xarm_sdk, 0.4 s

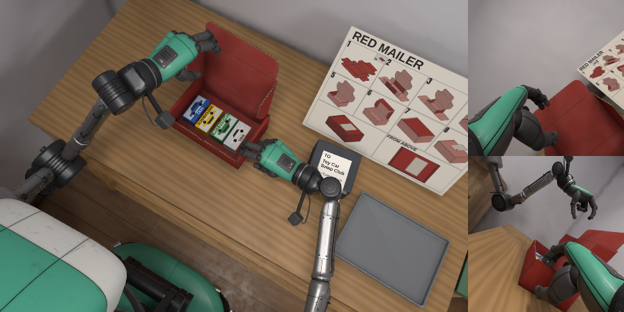R 540 -108 65, 6 64 -76, 6 76 65, 44, tips 15 17 124, 24 77 125, 6 76 125, -10 40 66, -22 39 60. L 610 58 286, 58 -16 -80, -77 21 -60, 52, tips 15 -14 124, 24 -80 125, 7 -81 125, -10 -40 66, -21 -39 59. Base. Camera 234 -216 960, 30 16 -94, 49 -87 2
right.set_servo_cartesian([539.7, -107.7, 65.1, 139.7, 0.6, 175.1])
right.set_gripper_position(393)
right.move_thumb(14.8, 17.0, 124.5)
right.move_index(23.7, 77.0, 125.3)
right.move_middle(6.2, 75.8, 124.8)
right.move_ring(-9.7, 40.4, 66.2)
right.move_little(-21.6, 38.6, 59.6)
left.set_servo_cartesian([609.6, 57.5, 286.4, -142.9, -0.2, -105.5])
left.set_gripper_position(456)
left.move_thumb(14.5, -14.0, 124.4)
left.move_index(23.7, -80.2, 125.2)
left.move_middle(6.7, -80.7, 125.2)
left.move_ring(-9.7, -39.9, 65.8)
left.move_little(-21.3, -39.1, 59.4)
base.move(0.0, 0.0, 0.0)

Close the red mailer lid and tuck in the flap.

right.set_servo_cartesian([539.8, -108.5, 46.5, 141.9, -0.1, 175.1])
right.set_gripper_position(259)
right.move_index(21.7, 55.9, 121.3)
right.move_middle(6.2, 72.8, 125.8)
right.move_ring(-9.7, 40.4, 65.4)
right.move_little(-21.4, 38.6, 59.6)
left.set_servo_cartesian([650.6, 24.5, 340.0, -151.4, -0.2, -98.4])
left.set_gripper_position(705)
left.move_thumb(15.5, 0.4, 124.4)
left.move_index(23.7, -94.7, 125.2)
left.move_middle(6.7, -93.9, 125.2)
left.move_little(-21.0, -39.3, 59.7)
